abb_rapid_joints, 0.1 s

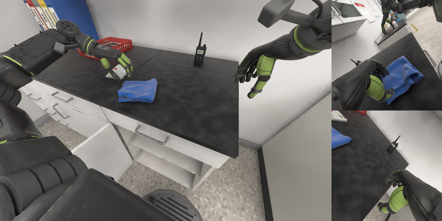R joints 115 34 -76 105 -92 87 -128, 450 -58 1015, 0 1 -100, 93 38 1, 62, tips 15 8 124, 21 85 126, 4 85 125, -13 86 122, -27 88 109. L joints -44 101 57 78 148 -83 -67, 429 402 952, 11 -30 -95, -34 89 -32, 41, tips 15 -19 124, 21 -75 125, 4 -75 125, -13 -75 121, -27 -77 109. Torso joints 223. Camera 95 36 1194, 64 30 -71, 42 -91 0
T_ROB_R: MoveAbsJ [115.0,33.5,-76.3,104.7,-91.6,87.1,-127.8], vmax, fine, tool0;
T_ROB_R: g_MoveTo 62.1;
T_ROB_R: Set_thumb [14.6,8.0,124.1];
T_ROB_R: Set_index [21.0,85.0,125.6];
T_ROB_R: Set_middle [3.8,85.3,125.3];
T_ROB_R: Set_ring [-12.8,86.3,122.0];
T_ROB_R: Set_little [-27.4,88.4,109.5];
T_ROB_L: MoveAbsJ [-43.8,101.5,57.3,78.4,147.6,-83.2,-67.5], vmax, fine, tool0;
T_ROB_L: g_MoveTo 41.4;
T_ROB_L: Set_thumb [14.9,-18.6,123.8];
T_ROB_L: Set_index [21.0,-74.7,125.2];
T_ROB_L: Set_middle [4.1,-75.2,125.0];
T_ROB_L: Set_ring [-12.8,-75.5,121.5];
T_ROB_L: Set_little [-27.1,-77.2,109.0];
Set_torso [223.0];

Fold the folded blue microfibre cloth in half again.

T_ROB_R: Set_thumb [14.6,8.1,124.2];
T_ROB_R: Set_index [21.0,85.2,125.6];
T_ROB_R: Set_middle [3.9,85.5,125.3];
T_ROB_R: Set_ring [-12.7,86.5,122.0];
T_ROB_R: Set_little [-27.3,88.5,109.7];
T_ROB_L: MoveAbsJ [-46.8,101.5,56.3,73.8,150.8,-83.1,-72.9], vmax, fine, tool0;
T_ROB_L: g_MoveTo 41.7;
T_ROB_L: Set_thumb [15.0,-18.3,123.9];
T_ROB_L: Set_index [21.0,-74.8,125.2];
T_ROB_L: Set_middle [4.1,-75.3,124.9];
T_ROB_L: Set_ring [-12.8,-75.6,121.4];
T_ROB_L: Set_little [-27.0,-77.4,109.0];
